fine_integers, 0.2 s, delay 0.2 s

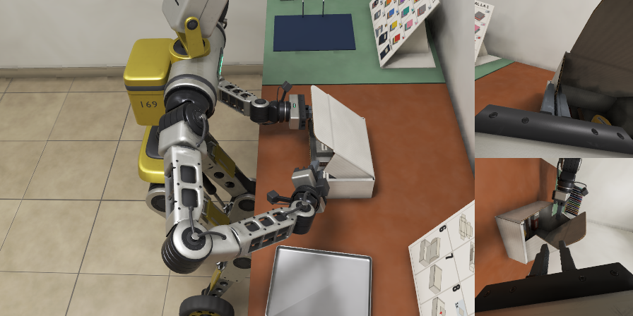R 358 -168 183, 22 93 -28, -35 34 87, 21. L 404 118 117, 100 5 -7, 5 -100 3, 2. Base. Camera 298 -1066 1221, -11 67 -74, 99 8 -7
35775,-16788,18271,-2233,22348,15913,2077,40382,11821,11730,-22880,-864,-21323,219,0,0,0

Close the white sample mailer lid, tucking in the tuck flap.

35903,-16338,19389,13,23252,18666,2077,40456,11897,11559,-22971,-945,-21281,0,-1,1,-1
